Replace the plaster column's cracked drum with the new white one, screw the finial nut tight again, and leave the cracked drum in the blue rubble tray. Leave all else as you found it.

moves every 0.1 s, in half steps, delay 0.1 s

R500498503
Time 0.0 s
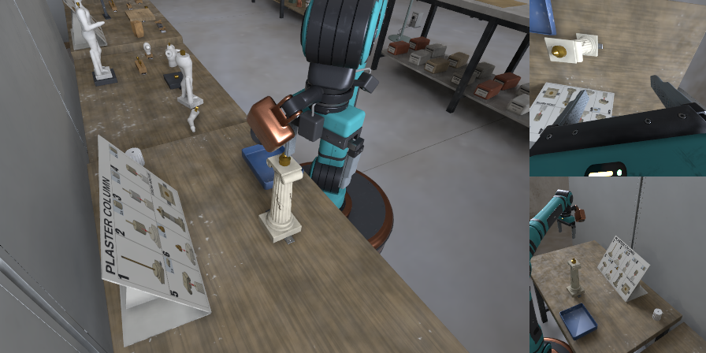C543 R528592352500600500572500430110

E508501
E530503
E562507
E596511
E626515
E646517
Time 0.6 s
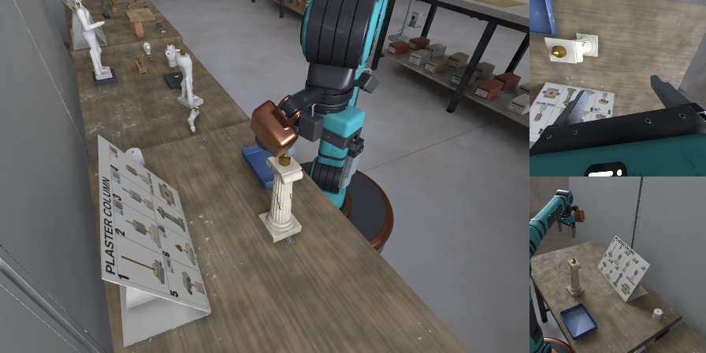C543 R528592352500600500572500430110

E655518
E651517
E635515
E608512
E573508
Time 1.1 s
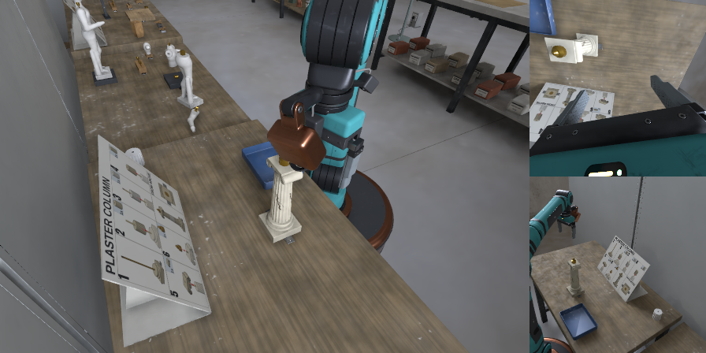C543 R528592352500600500572500430110

hold
hold
hold
hold
hold
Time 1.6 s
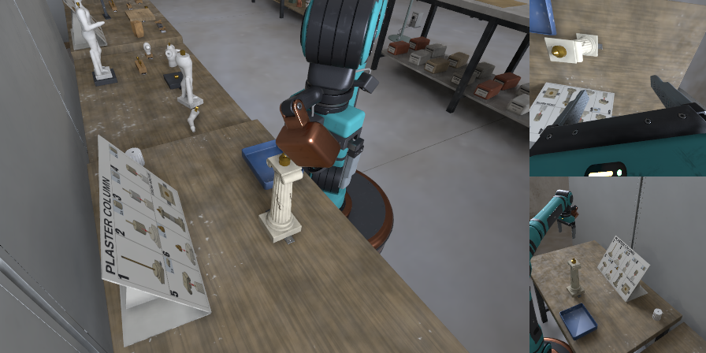C543 R528592352500600500572500430110

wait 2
E489500
E464500
E432500
E405500
E397500
E411500
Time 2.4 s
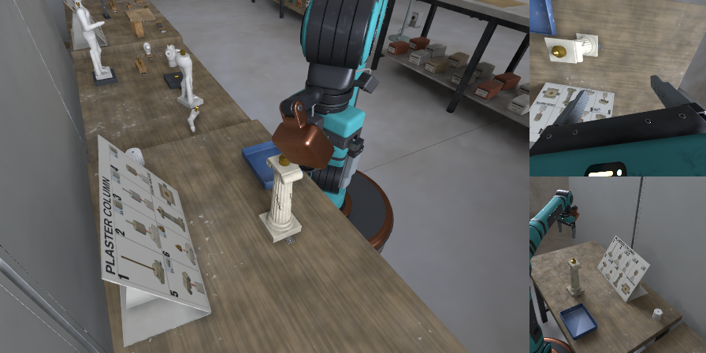C543 R528592352500600500572500430110

E442500
hold
hold
hold
hold
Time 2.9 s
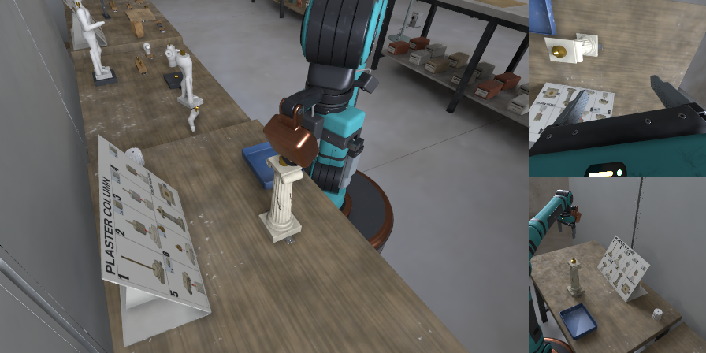C543 R528592352500600500572500430110

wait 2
R498498510500502500489
R497502520500504500478
R494506534500508500500
R488512548500512500488
R482518567500516500500
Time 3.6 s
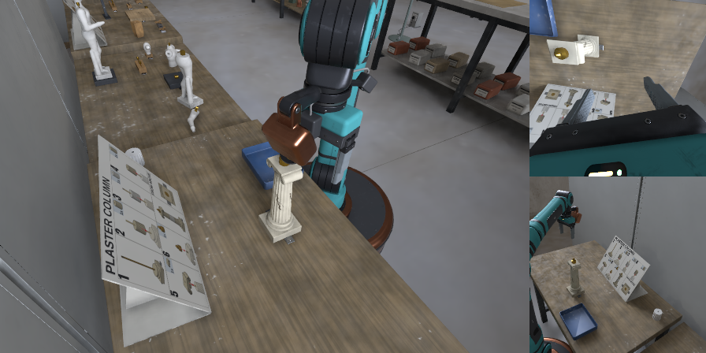C543 R527593355500600500570500428078

R475524584500520500489
R472526593499524501500
R471524596499524502490
R472524596499524502500
R474524593500524500500
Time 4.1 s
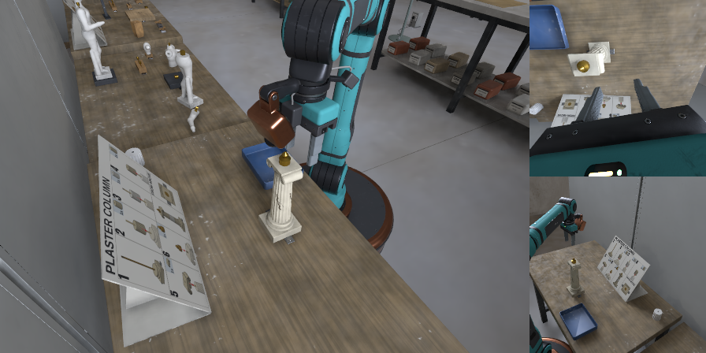C543 R522598372500600500558500418055

R478522582500522500500
R480518568500518500500
R486514547502512501500
R491508534502508501500
R495504518
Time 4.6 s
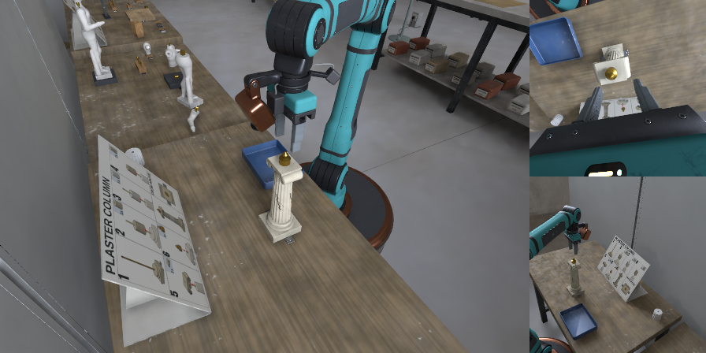C543 R517603387500600500546500411055

hold
hold
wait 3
R503496504
hold
hold
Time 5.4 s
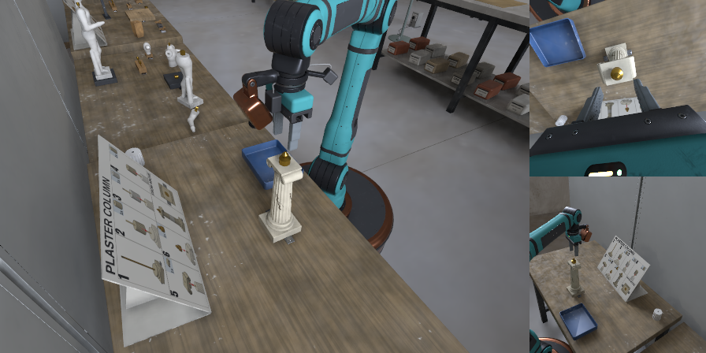C543 R517603388500600500545500411055

hold
hold
R501500503500502500497
R501502503500502500495
R501508503500506500500
R501514503497508501497
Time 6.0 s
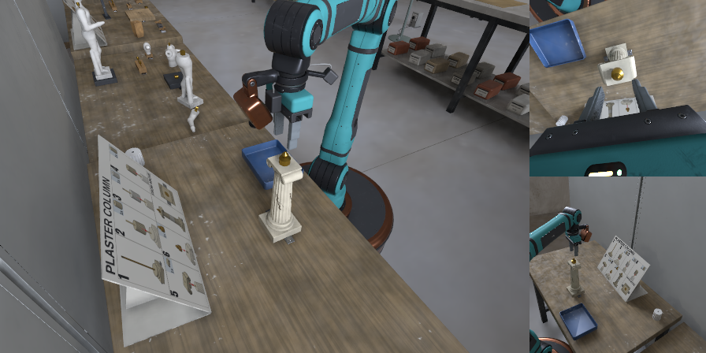C543 R517604388500600500544500410050

R501522503497510501500
R503528504500512500500
R504532502500516500500
R504534500500516500494
R504534502500518500500
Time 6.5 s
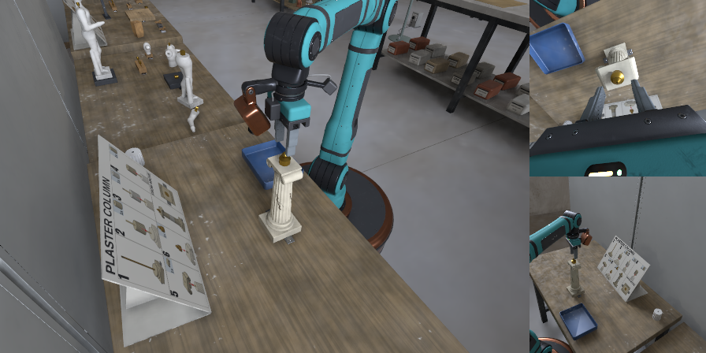C543 R517610388500600500535500406041

R504534501500516500500
R504534501500516500500
R504532501500516500500
R503528503500514500500
R501522502500512500500
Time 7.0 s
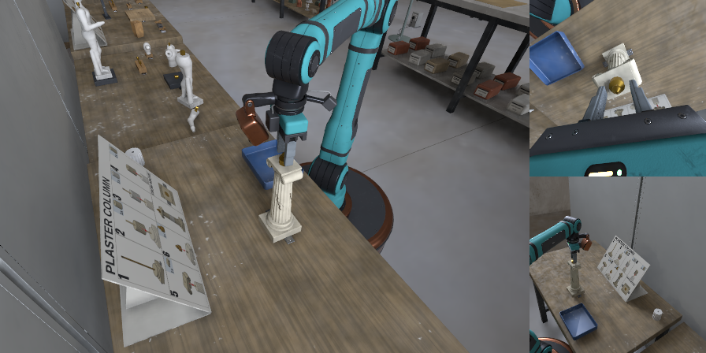C543 R517617388500600500524500403041

R501516502500508500500
R501510502
hold
hold
hold
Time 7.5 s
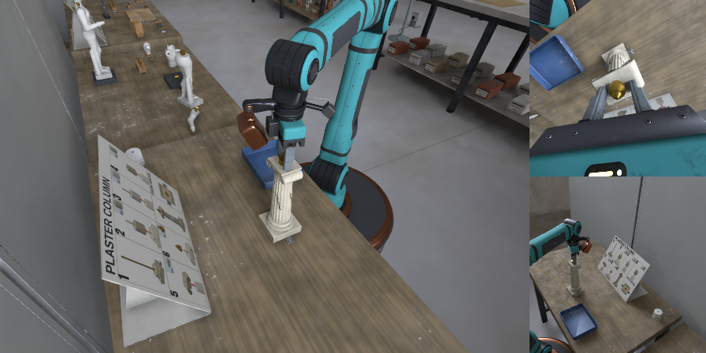C543 R517619389500600500521500402041

hold
hold
R502498502500502500492
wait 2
R500498502
R500498502498500502467
hold
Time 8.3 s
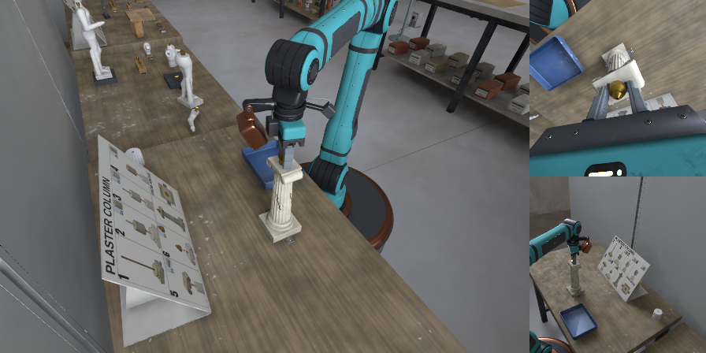C543 R517619389500600500520500402027

hold
R502498502500500500500
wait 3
R502498502500496500500
R502498502500494500500
R502498500500490500500
R502498500500490500500
R502498500500490500500
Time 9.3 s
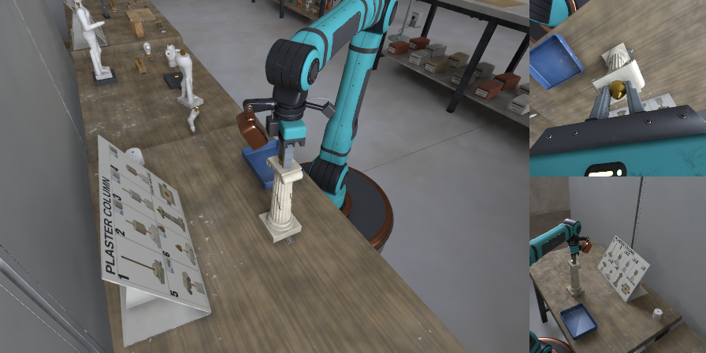C543 R517619389500600500523500403027

hold
hold
R502498501500496500500
hold
hold
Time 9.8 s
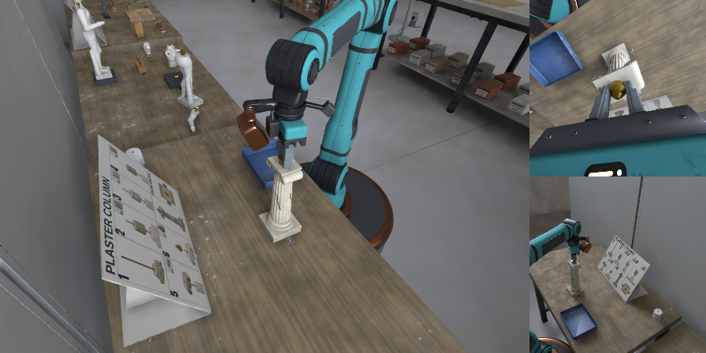C543 R517619389500600500527500404027

hold
R502498501500500500505
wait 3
R501498502
hold
hold
R501498502500492500500
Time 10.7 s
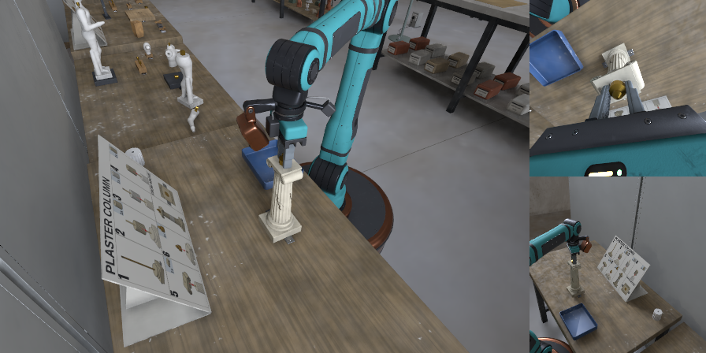C543 R517619389500600500527500404027

R501498502500474500500
R501498502500458500500
R502498501500448500500
R502498501500446500500
R502498501500446500500
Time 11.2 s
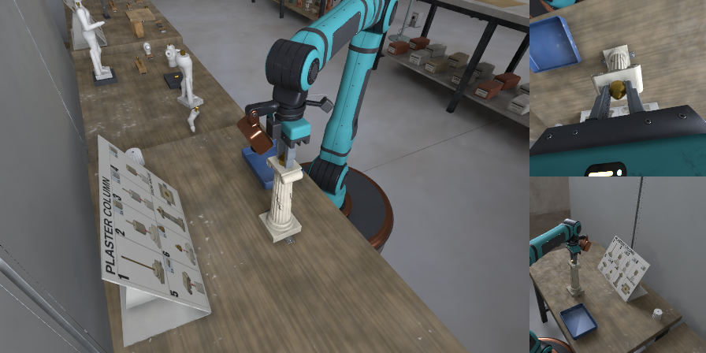C543 R517619389500600500552500414027

R502498501500448500500
R502498501500448500500
R502498501500448500500
R501498501500446500500
R501498502498446501500
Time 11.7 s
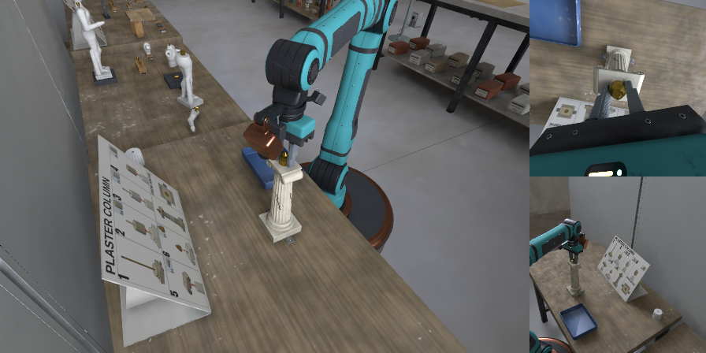C543 R518619389500600500580500440027

R501498502498446501500
R501498502500448500500
R501498502500450500500
R501498502500464500500
hold
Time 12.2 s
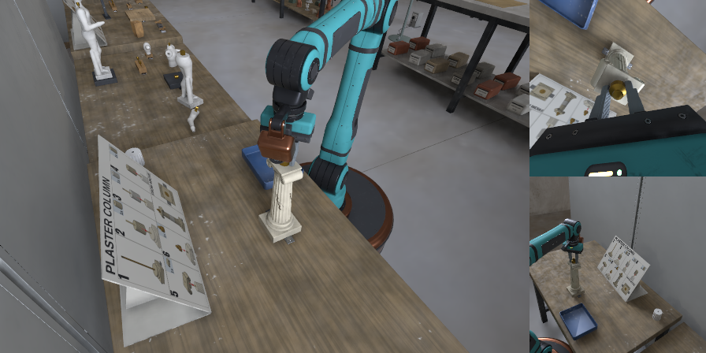C543 R518619389500600500596500473027

hold
hold
hold
R500498502500478500500
R500498502500440500500
R500496502500404500500
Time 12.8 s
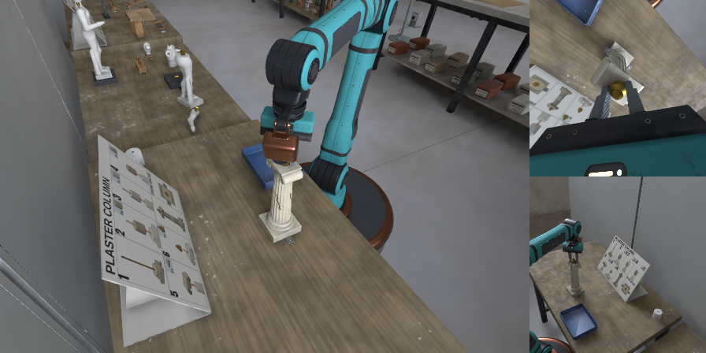C543 R518619389500600500599500486027

R502496502500384500500
R502496502500378500500
R502496502500376502500
R501498503499376502500
R501498503499376502500
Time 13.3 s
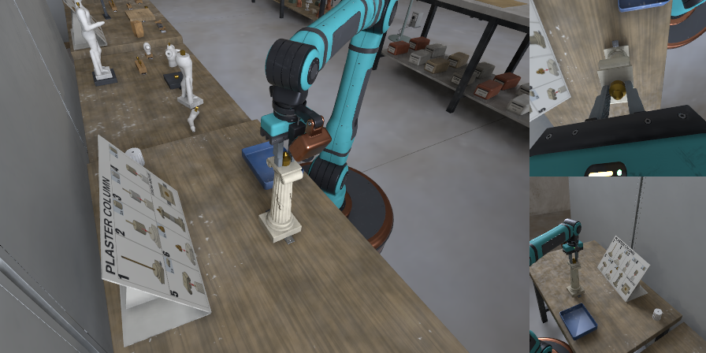C543 R518619389500600499575501567027

R500498503500376500500
R501498502500376500500
R501498502501376502500
R501498502501376502500
R500498502500380502500
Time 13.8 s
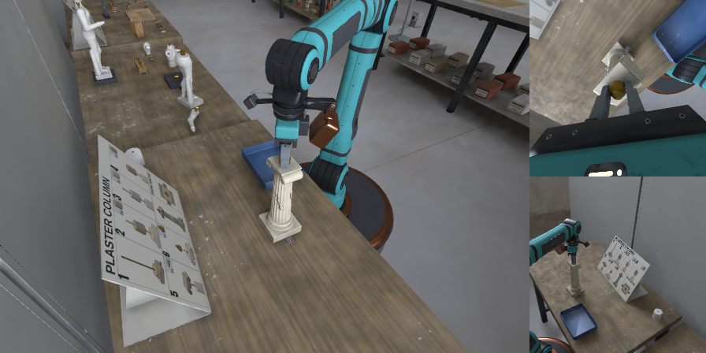C543 R518619389500600499494501600027

R500498502500412500500
R500498502500452500500
hold
hold
hold
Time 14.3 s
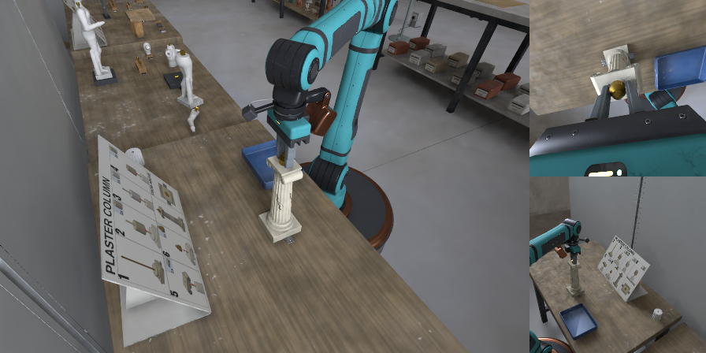C543 R518619389500600499456501590027

R501496503500500500500
R501494503
hold
hold
R501498503500500500515
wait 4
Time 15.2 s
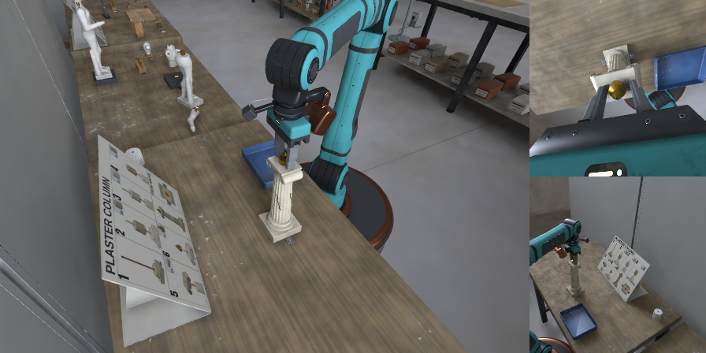C543 R518619389500600500456501590042

hold
R502498501500514500500
R502498501500550500500
R502498501500586500500
R502498501500610500500
R500498502500616500500
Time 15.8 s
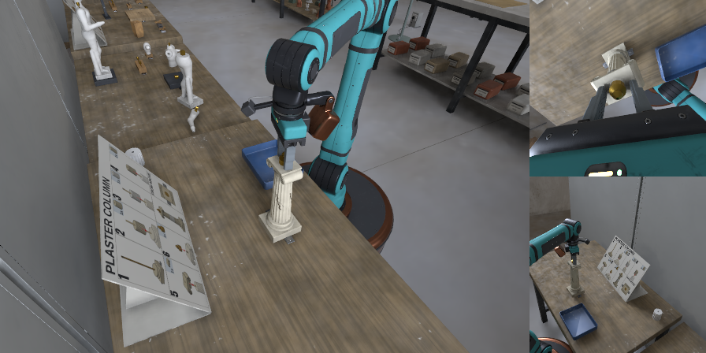C543 R518619389500600500494500600042

R500498502498618500500
R500498502498618500500
R502498501498620501500
R503498501499618498500
R501498502499618498500
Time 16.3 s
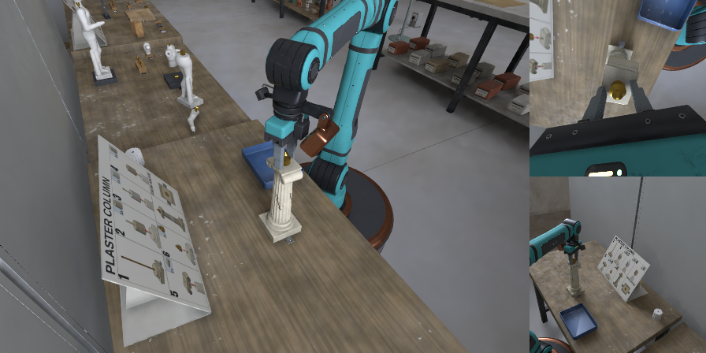C543 R518619389500600499572501570042

R501498501499618499500
R501498503500620500500
R502498501500620500500
R499498502500618500500
R500498500500618500500
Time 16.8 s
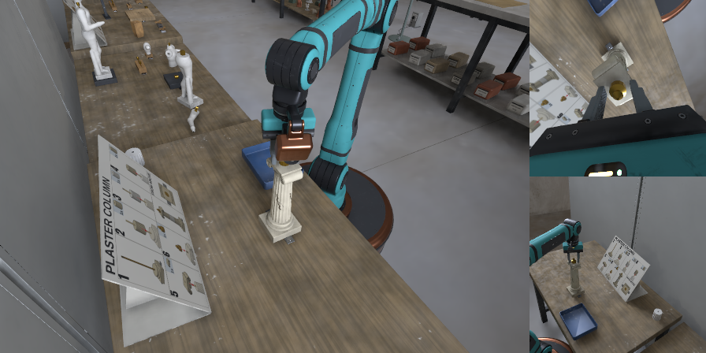C543 R518619389500600499600500491042

R500498502500618500500
R502498501500618500500
R503498503500618500500
R501498502500610500500
R501498501500578500500
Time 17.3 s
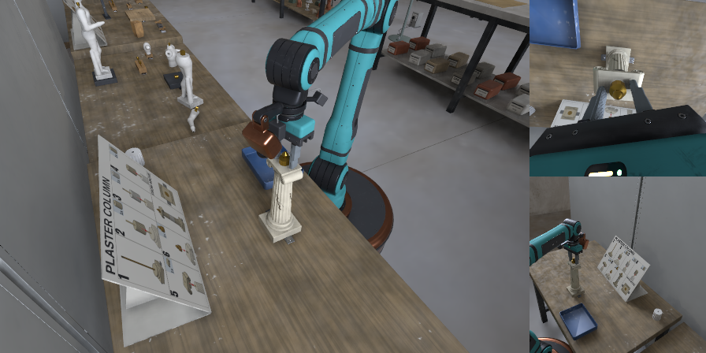C543 R518619389500600500559500419042

hold
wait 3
R502498501500500500495
hold
hold
hold
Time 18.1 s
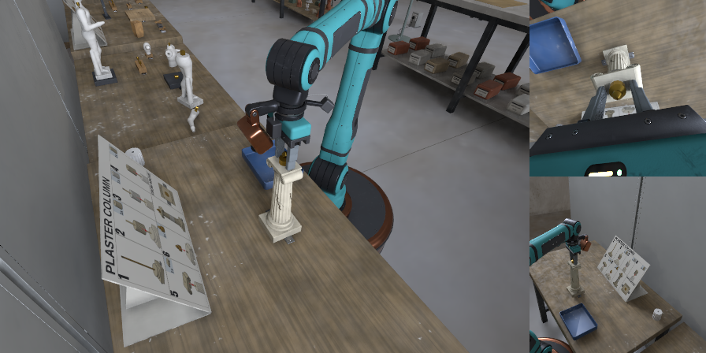C543 R518619389500600500543500410042

hold
hold
R501498503500500500495
hold
R501498503500500500495
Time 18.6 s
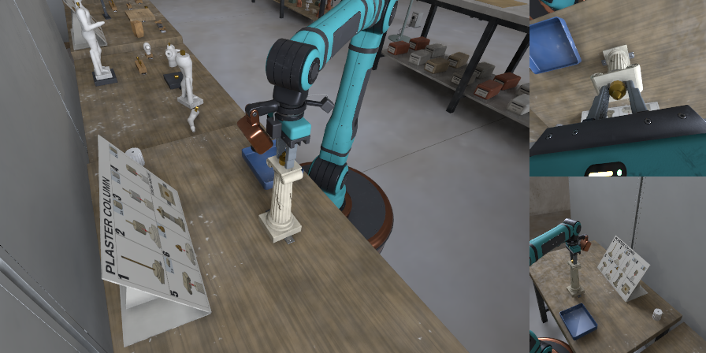C543 R518619389500600500543500410032

hold
R502498501500500500495
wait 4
R502498501500500500505
hold
hold
R502498501500490500500
R502498501500456500500
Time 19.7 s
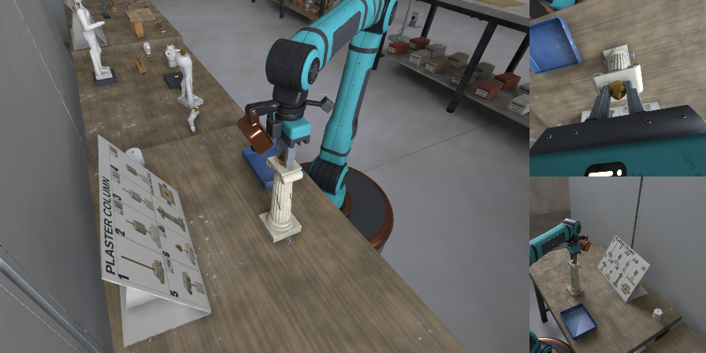C543 R518619389500600500544500410027

R501498503499420502500
R501498503499394502500
R502498501499384502500
R501498501500380500500
R501498502500380500500
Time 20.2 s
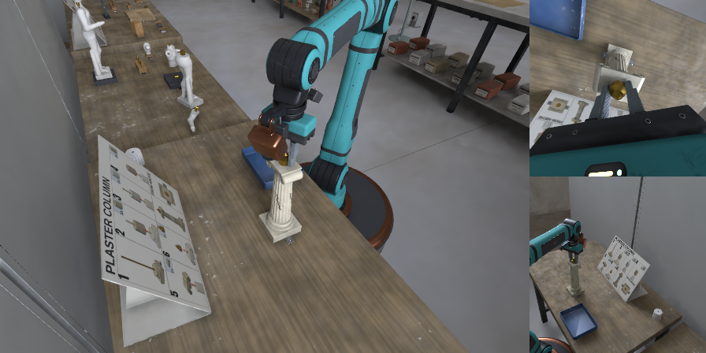C543 R518619389499600499591500459027

R501498502500380500500
R500498502500380500500
R500498502500380500500
R500498502500380500500
R499498502499380502500
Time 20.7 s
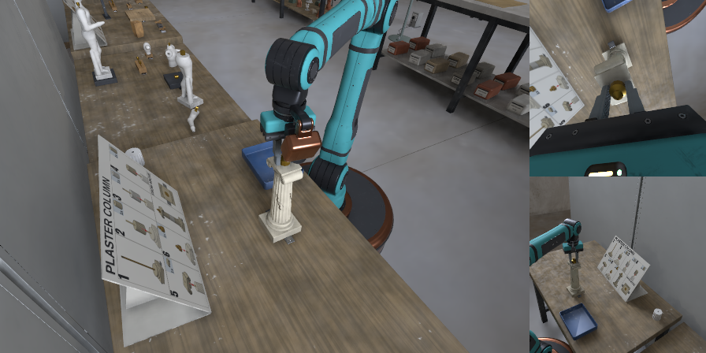C543 R518619389500600499590500544027

R501498503499380502500
R502498501499380502500
R501498501500380503500
R501498502501380502500
R501498502501380502500
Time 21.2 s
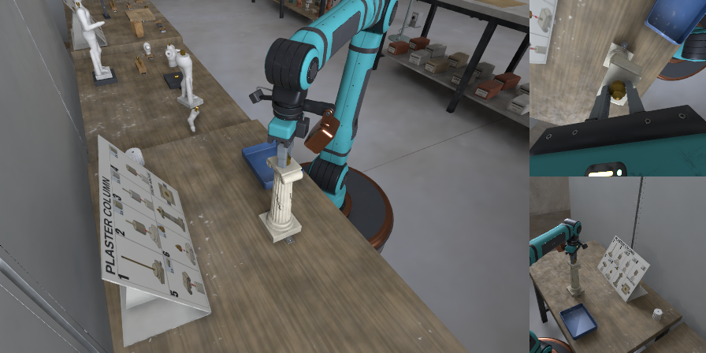C543 R518619389500600499524501597027

R500498502500380500500
R500498502500388500500
R500498502500422500500
hold
hold
